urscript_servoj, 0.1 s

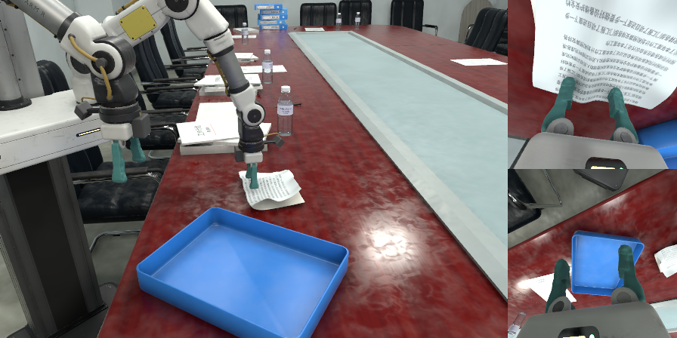R joints -21 26 15 105 -9 50 4, 399 49 230, 0 -1 -100, -59 81 0, 72. L joints 31 53 -11 107 24 22 -6, 343 430 35, 0 0 -100, 81 -58 0, 50. Torso joints 680. Camera 1015 -258 535, -62 65 -44, 72 69 -2
servoj([-0.3731, 0.4574, 0.2589, 1.8300, -0.1513, 0.8779, 0.0735]) # right
rq_move(0) # right
servoj([0.5475, 0.9221, -0.1953, 1.8727, 0.4170, 0.3864, -0.1034]) # left
rq_move(80) # left
set_torso([0.680])

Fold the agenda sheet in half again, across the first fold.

servoj([0.4952, 0.8794, -0.2169, 1.8808, 0.4117, 0.4270, -0.0598]) # left
rq_move(1) # left
